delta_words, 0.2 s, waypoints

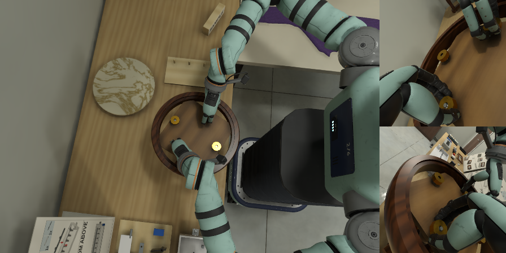R 79 856 264, 0 100 0, -35 0 -93, 21, tips 12 24 104, 20 56 105, 5 59 105. L -11 855 139, 0 100 0, 59 0 -80, 22, tips 15 -19 105, 20 -53 105, 5 -55 106. Base. Camera 1841, 2 97 25, 100 -2 0

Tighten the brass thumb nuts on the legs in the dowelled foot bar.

R right 20 down 1 near 20 cw 21 close 15t503515496i498492498m500492497 L left 21 down 1 away 22 cw 21 close 15t498494499i500501500m500502499 B500500500
